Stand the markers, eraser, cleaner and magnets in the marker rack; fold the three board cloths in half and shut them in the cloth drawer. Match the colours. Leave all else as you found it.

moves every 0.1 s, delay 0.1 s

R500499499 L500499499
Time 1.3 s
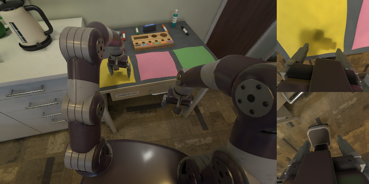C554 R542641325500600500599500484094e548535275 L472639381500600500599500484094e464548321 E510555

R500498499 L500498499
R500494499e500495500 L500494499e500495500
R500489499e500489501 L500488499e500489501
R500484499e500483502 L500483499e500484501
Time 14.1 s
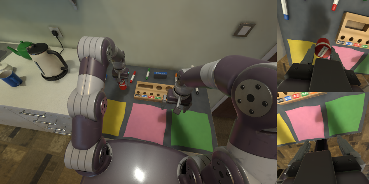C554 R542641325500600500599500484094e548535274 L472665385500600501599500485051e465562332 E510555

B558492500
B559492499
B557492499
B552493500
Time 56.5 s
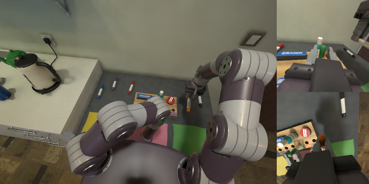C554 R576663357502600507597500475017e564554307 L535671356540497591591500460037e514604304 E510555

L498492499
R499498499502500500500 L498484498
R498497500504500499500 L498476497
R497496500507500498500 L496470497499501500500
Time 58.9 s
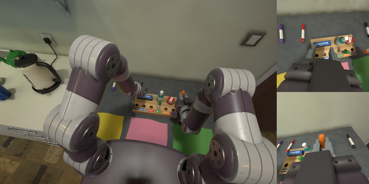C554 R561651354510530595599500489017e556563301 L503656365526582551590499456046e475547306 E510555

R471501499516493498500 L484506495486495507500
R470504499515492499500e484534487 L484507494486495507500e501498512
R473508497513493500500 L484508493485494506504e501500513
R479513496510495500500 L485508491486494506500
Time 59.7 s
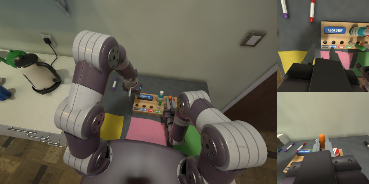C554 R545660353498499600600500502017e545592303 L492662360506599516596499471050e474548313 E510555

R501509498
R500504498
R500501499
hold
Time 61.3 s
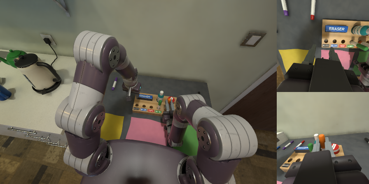C554 R545666353498499600600500502017e545599305 L491663359505599514596499471047e474548314 E510555

R500505499
R500505499
R500505500
R500505499
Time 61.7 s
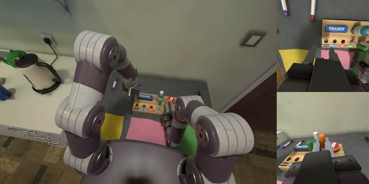C554 R545669353498499600600500502017e545601305 L491663359505599514596499471047e474548314 E510555

R500504499
R499503499
R499502499
R500501499
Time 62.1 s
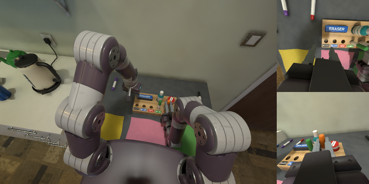C554 R545671353498499600600500502017e545604305 L491663359505599514596499471047e474548314 E510555

hold
hold
R500499499500500500519
hold
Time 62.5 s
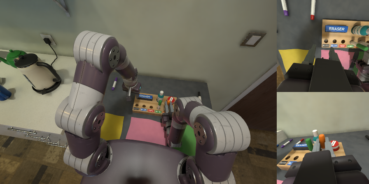C554 R545671353498499600600500502017e545604305 L491663359505599514596499471047e474548314 E510555

hold
hold
hold
hold
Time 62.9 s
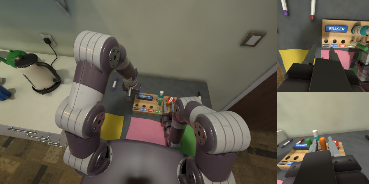C554 R545671353498499600600500502036e545604305 L491663359505599514596499471047e474548314 E510555

hold
R500496499 L498500501
R500492498 L496501505500499500500
R500484497 L493503510
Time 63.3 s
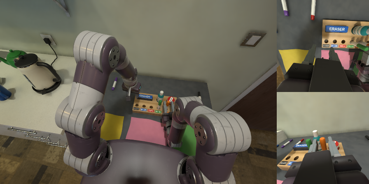C554 R545670353498499600600500502036e545604305 L490663360505599513596499471047e474548315 E510555

R499475496 L489506515500499500500
R501470497499501500500e500469498 L486507519e497506509
R505471497497501500500 L485507521501498500500e493511515
R512476498494503500500 L484508523
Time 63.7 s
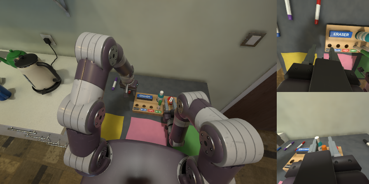C554 R546660352498501600600500502036e545594304 L486666367505599513596499473047e472552319 E510555

R520482499490505500500 L484508523500498500500
R525488499487506500500 L484509522
R528490498486507501500 L483509523501498501500
R528491497485508501500 L483508523502498501500
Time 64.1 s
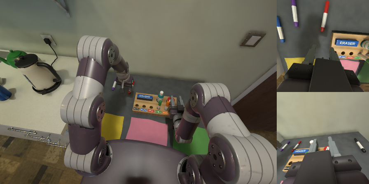C554 R554654351505517598600500495036e551578301 L479670377504599513597499475047e469558326 E510555

R528491496485508501500 L484507523501498500500
R527494498485508502500 L484507523501498500500
R526499502484507503506 L484507524
R525503507484507503500 L484508524501499500500
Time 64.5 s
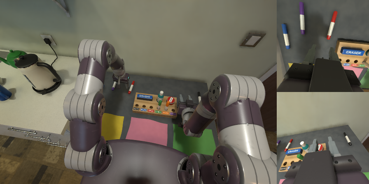C554 R566651351515538591599500484036e556562294 L472674388504599514598499478047e465564333 E510555

R526506511484507503503 L484508523501498500500
R525508513484506503500 L484508522501498500500
R525509513484506504500 L484508522501498501500
R526510512485506504500 L484507523501498501500
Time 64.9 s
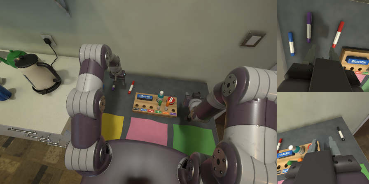C554 R577655356520559578597500476040e560554292 L465678397504599514598499480047e461572338 E510555

R527510512485506505504 L483507523501498500500
R528509511484506505500 L484507522
R529508510484507505500 L484507522501499500500
R521506507489505504500e508506507 L488505517e496515506
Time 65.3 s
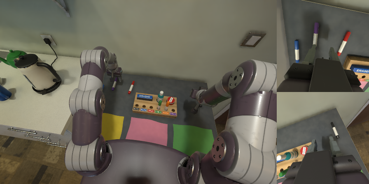C554 R589659362521577561594500467044e565553295 L458681407503599514598499482047e457581343 E510555

R509502503495502502500e503505503 L494502507501499501500e497510504
hold
R500499497
hold
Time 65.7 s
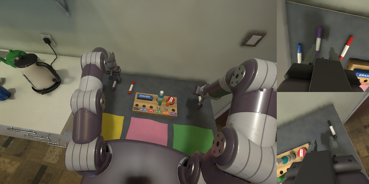C554 R593660363521582554593500464044e567554297 L455682411502599515599500483047e456585345 E510555

hold
L500500500
Re487529467 Le500501501
hold
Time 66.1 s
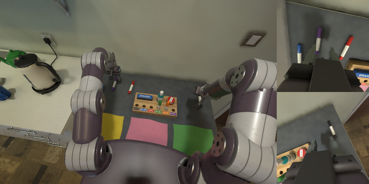C554 R593660363521582554593500464044e567554296 L455682411502599515599500484047e456585345 E510555

R500500496500500500504 L499499499
R506502500496501501500 L496501504
R514507506492502503500 L493505511500499500500
R517509510491502504500 L492507515
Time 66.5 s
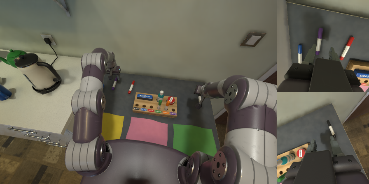C554 R595660365520584551593500463048e565561290 L454682413502599515599500484047e455586346 E510555

R518516512490499504500 L492508514501499500500
R519523515488496505500 L492509512501499500500
R520529518487493505503 L494512510
R519532521487491504500 L498514508
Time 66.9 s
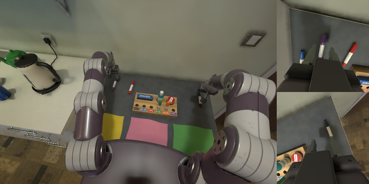C554 R602669371513592536594500466048e572568300 L451686418502599515599500485047e453596348 E510555

R519534523488490503500 L500515506
R519533523488490503494 L500514504
R518530519489492502500 L500511502
R516528516491493501500e520528537 L500507500e500510501
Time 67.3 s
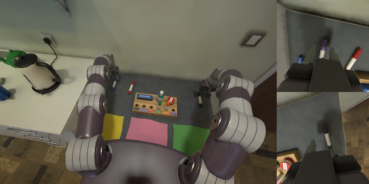C554 R610683380503598519598500480045e581587314 L450693421502599515599500485047e453606349 E510555

R511525510493496501500 L500503499
R506526505494497501500
R502521501497499500500
R501508501499500499500
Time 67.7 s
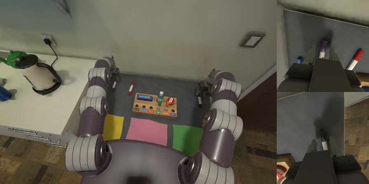C555 R614695384500600508599501485045e586603324 L450696421502599515599500485047e453610349 E510555

R500504499
hold
hold
hold
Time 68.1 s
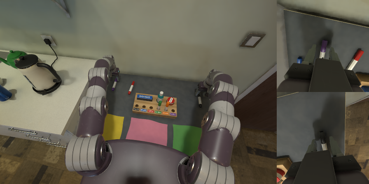C554 R615697385501600507599500485045e587607325 L451696421502599515599500485047e453610349 E510555

R499499499 L500499499500500500503
R499500499 L500500499
R500501500501500500497 L500502498500500499494
R500502500 L501504498
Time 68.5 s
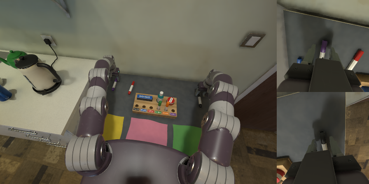C554 R615697385501600508599500485045e586607325 L451696422502599515599500485050e453611349 E510555

R500503499 L501504498500499500491
R499504499500501500497 L501504498
R500504499 L501504498501500500500
R500503499 L500505498
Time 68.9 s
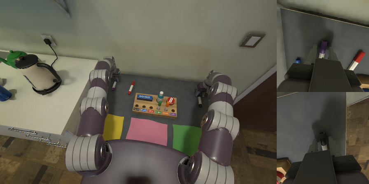C554 R615699385501600508599500484039e587609325 L451699421502599515599500486039e453613349 E510555

R500502499 L500504499
R499501499 L500503499
R499500499 L501503498500500500503
R499499499500500500503 L500502498
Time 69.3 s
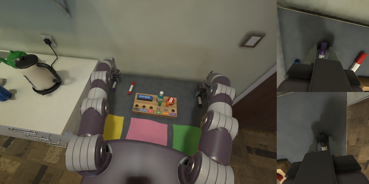C554 R615701385501600508599500484039e587611325 L451701422502599515599500486039e453616349 E510555

L500503498500500500496
R499499498500500500496 L499503498
L499502498
L500499498
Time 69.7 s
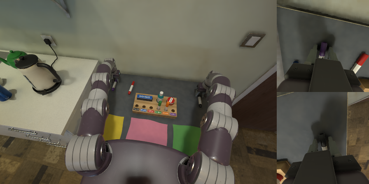C554 R615701385501600508599500484038e586611325 L451702422502599515599500486039e453618349 E510555

L499499498
hold
hold
hold
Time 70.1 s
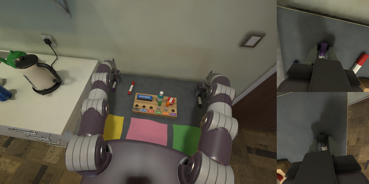C554 R615701385501600508599500484038e586611325 L451702422502599515599500486038e453618349 E510555

hold
hold
R499499499
R499500500
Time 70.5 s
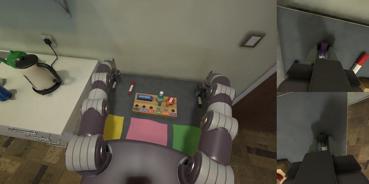C554 R615701385501600508599500484038e586611325 L451702422502599515599500486039e453618349 E510555

R500501500
R500502499
R499502498
R499502498
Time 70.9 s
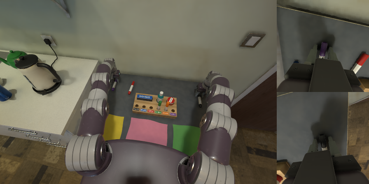C554 R615702386501600508599500484038e586613325 L451702422502599515599500486039e453618349 E510555

R499502499
hold
hold
hold
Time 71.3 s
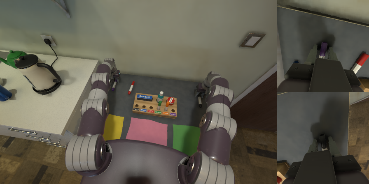C554 R615703386501600508599500484038e586614325 L451702422502599515599500486039e453618349 E510555

hold
hold
hold
hold
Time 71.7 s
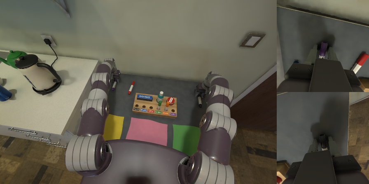C554 R615703386501600508599500484038e586614325 L451702422502599515599500486039e453618349 E510555

R500499498500500500462 L500499498500500500462
hold
hold
R499498499
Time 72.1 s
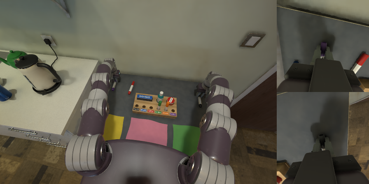C554 R615703385501600507599500484017e586614325 L451702422502599515599500486018e453618349 E510555

R499498499 L500498498
hold
hold
hold
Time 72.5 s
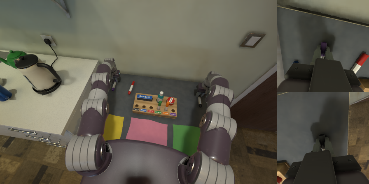C554 R615702386501600507599500484017e586614325 L451702422502599515599500486018e453618349 E510555

hold
hold
hold
hold
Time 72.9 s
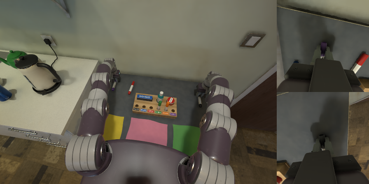C554 R615702386501600507599500484017e586614325 L451702422502599515599500486018e453618349 E510555

L500498497
R499499497
hold
L499499497
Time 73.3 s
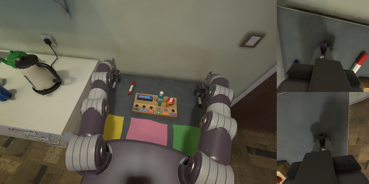C554 R615703385501600508599500484017e586614325 L451702421502599515599500486018e453617349 E510555

hold
hold
R499496498 L500496497
R499492498 L501492497501499500500
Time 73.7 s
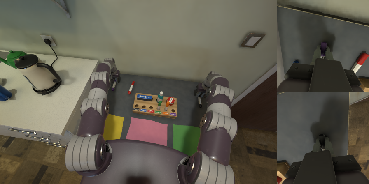C554 R615703385501600507599500484017e586613325 L451702421502599515599500486018e453617349 E510555

R499486496 L501484496503498500500
R499479494 L502475494504497499500
R498475492 L505467493506497499500
R497475488500500500500 L510463492509497499500
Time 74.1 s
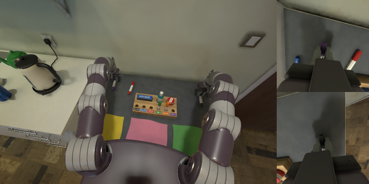C555 R614696384501600508599500484017e586606325 L452694420503598520599500489018e453604349 E510555

R496478483 L516460492512498499500
R494481479 L521458493515499498500
R492483476 L524458492516499498500
R492483475 L524459492516499498500
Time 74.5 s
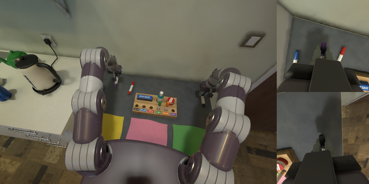C554 R612688377501600509599500484017e586591322 L459678418503592540600500492018e457580344 E510555

R493485478 L523465492514501498500
R495488483 L520474494511502499500
R496491486 L516481497509502499500
R496492488 L516484497508502499500
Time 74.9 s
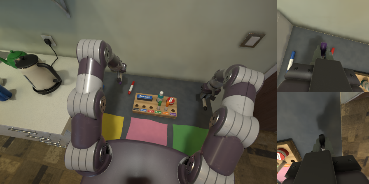C554 R610682369501600508599500484017e585580318 L469664415505582557600500491018e462566336 E510555

R496491486 L519485494509503498500
R496490485 L523487491509505498500
R495489485500499500500 L525488491509506498500
R494488483 L530487490511507498500
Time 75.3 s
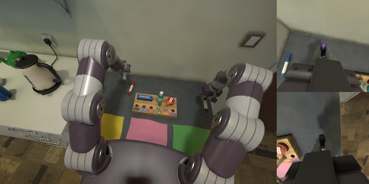C554 R609678363501600508599500484017e584574315 L478658413509574567599500486018e465563330 E510555

R494486480 L537484487513508497500
R495487482 L531486486511506497500
R496491487 L520490490507504498500
R496494491 L513493494505504498500
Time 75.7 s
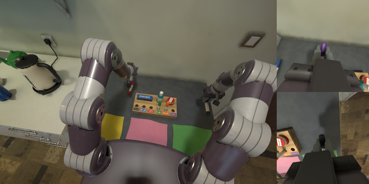C554 R606674356501600508599500485017e582566310 L491653408518562576597500477018e470560326 E510555

R497495493 L511495495504503499500
R497495494 L510494496504502499500
R497495493 L509493495504502499500
R497495492 L509493494504503499500
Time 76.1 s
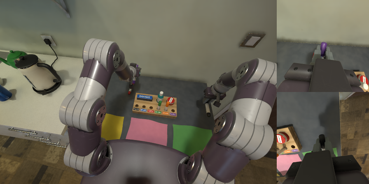C554 R605672353501600508599500485017e581563308 L496650407522557579596500473018e473559324 E510555

R497494491 L513493493505503498500
R495491486499500500500 L523488489508505497500
R494487480 L533482483512508495500
R494486477 L538480478514509494500
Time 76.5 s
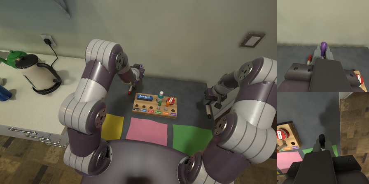C554 R604669349501600508599500485017e580560305 L504646403529548583595500467018e475559322 E510555

R494487479 L538479476514509494500
R495490485 L538481475513508494500
R496494491 L538484474512506494500
R498497496 L538489472511503495500
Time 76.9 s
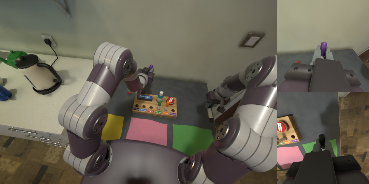C554 R602664342501600508599500485017e578554299 L521638393542529586590500457018e482559318 E510555

R499498498 L538493470509500496500
L536497469508497496500
L534499467508496496500
L533499466507496496500
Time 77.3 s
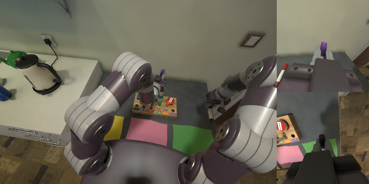C554 R602664341501600507599500485017e577553298 L537636381541515590591500458018e494562312 E510555

L532500465507496497500
L530500464507496497500
L528501462507497497500
L524502463507497497500
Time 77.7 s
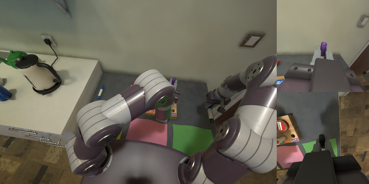C554 R602664341501600507599500485017e577553299 L550636366536504593593500464018e508568301 E510555

L520506467506497498500
L514516475505498498500
L508526484503499499500
L502535492
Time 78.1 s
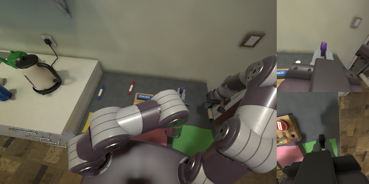C554 R602664341501600507599500485017e577553299 L558641354533495594595500467018e519577292 E510555

L499539497500500500500
L499536499
L499530498
L499524498
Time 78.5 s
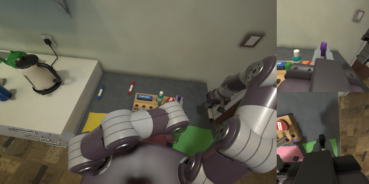C554 R602664341501600507599500485017e577553299 L559657353532494595595500468018e524592291 E510555

L499518499
L499511500
L499506500
hold
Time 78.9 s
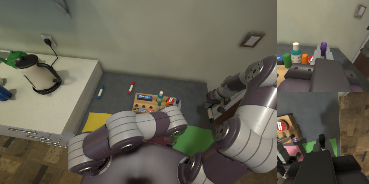C554 R602664341501600507599500485017e577553299 L559664353532494595595500468018e526600292 E510555

Le482507494
L499499499
hold
hold
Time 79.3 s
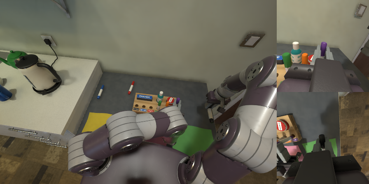C554 R602664341501600507599500485017e577553299 L559665353532495594595500468018e526601292 E510555

hold
hold
hold
hold
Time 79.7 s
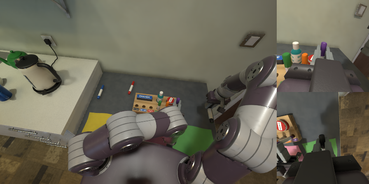C554 R602664341501600507599500485017e577553299 L559665353532495594595500468018e526601292 E510555

R499499500 L498499500
L498499501
hold
Le482507493
